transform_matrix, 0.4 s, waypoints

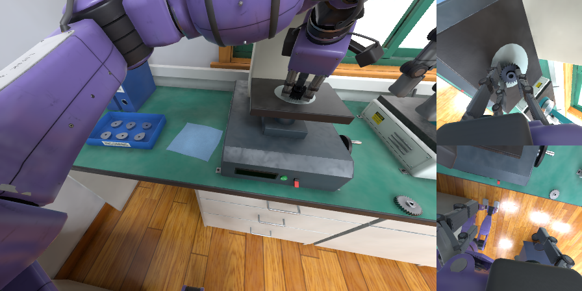R 411 -280 375, 0 0 -100, 0 -100 0, 128. L 616 -143 297, 52 -17 -84, 80 -25 54, 28. Camera 201 13 481, 67 11 -74, 16 -99 0
right matrix: 1.000 -0.001 0.000 0.411 -0.001 -1.000 0.000 -0.280 0.000 0.000 -1.000 0.375; gripper: 0.128
left matrix: 0.304 0.799 0.518 0.616 0.953 -0.253 -0.170 -0.143 -0.005 0.545 -0.838 0.297; gripper: 0.028

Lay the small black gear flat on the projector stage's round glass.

right matrix: 1.000 -0.001 0.000 0.411 -0.001 -1.000 0.000 -0.280 0.000 0.000 -1.000 0.376
left matrix: 0.303 0.800 0.518 0.617 0.953 -0.252 -0.167 -0.143 -0.003 0.545 -0.839 0.293; gripper: 0.020
